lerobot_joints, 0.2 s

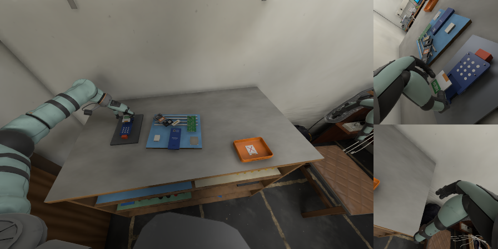R joints 56 113 -47 114 -102 58 -167, 460 -428 217, 0 0 -100, 100 0 0, 81, tips 13 -10 103, 18 89 104, 3 90 105. L joints 52 69 -42 66 141 -87 -55, 543 394 50, 7 1 -100, -23 97 0, 20, tips 14 -16 91, 14 -61 92, 5 -37 54. Torso joints 238. Base. Head 8 41. Camera 144 13 510, 65 11 -75, 15 -99 -2
{"right_j1.pos": 56.1, "right_j2.pos": 113.0, "right_j3.pos": -47.4, "right_j4.pos": 114.4, "right_j5.pos": -102.3, "right_j6.pos": 57.7, "right_j7.pos": -166.9, "right_grip.pos": 100, "right_thumb_x.pos": 12.6, "right_thumb_y.pos": -10.3, "right_thumb_z.pos": 103.3, "right_index_x.pos": 17.8, "right_index_y.pos": 89.0, "right_index_z.pos": 104.3, "right_middle_x.pos": 3.4, "right_middle_y.pos": 89.6, "right_middle_z.pos": 105.3, "left_j1.pos": 52.3, "left_j2.pos": 69.0, "left_j3.pos": -41.8, "left_j4.pos": 66.0, "left_j5.pos": 140.6, "left_j6.pos": -87.3, "left_j7.pos": -54.5, "left_grip.pos": 25, "left_thumb_x.pos": 13.9, "left_thumb_y.pos": -16.2, "left_thumb_z.pos": 90.5, "left_index_x.pos": 14.0, "left_index_y.pos": -61.4, "left_index_z.pos": 91.8, "left_middle_x.pos": 5.0, "left_middle_y.pos": -37.0, "left_middle_z.pos": 54.4, "t1.pos": 237.9, "forward.pos": 0.0, "left.pos": 0.0, "turn_left.pos": 0.0, "pan.pos": 8.5, "tilt.pos": 41.1}

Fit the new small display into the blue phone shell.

{"right_j1.pos": 56.1, "right_j2.pos": 113.2, "right_j3.pos": -47.4, "right_j4.pos": 114.5, "right_j5.pos": -102.2, "right_j6.pos": 57.6, "right_j7.pos": -167.0, "right_grip.pos": 100, "right_thumb_x.pos": 12.6, "right_thumb_y.pos": -10.3, "right_thumb_z.pos": 103.3, "right_index_x.pos": 17.8, "right_index_y.pos": 89.0, "right_index_z.pos": 104.3, "right_middle_x.pos": 3.4, "right_middle_y.pos": 89.6, "right_middle_z.pos": 105.3, "left_j1.pos": 51.4, "left_j2.pos": 68.0, "left_j3.pos": -41.7, "left_j4.pos": 65.0, "left_j5.pos": 139.3, "left_j6.pos": -86.3, "left_j7.pos": -56.1, "left_grip.pos": 7, "left_thumb_x.pos": 13.6, "left_thumb_y.pos": -18.8, "left_thumb_z.pos": 89.6, "left_index_x.pos": 13.9, "left_index_y.pos": -56.9, "left_index_z.pos": 90.3, "left_middle_x.pos": 5.0, "left_middle_y.pos": -37.0, "left_middle_z.pos": 55.0, "t1.pos": 237.9, "forward.pos": 0.0, "left.pos": -0.1, "turn_left.pos": 0.0, "pan.pos": 8.4, "tilt.pos": 41.1}
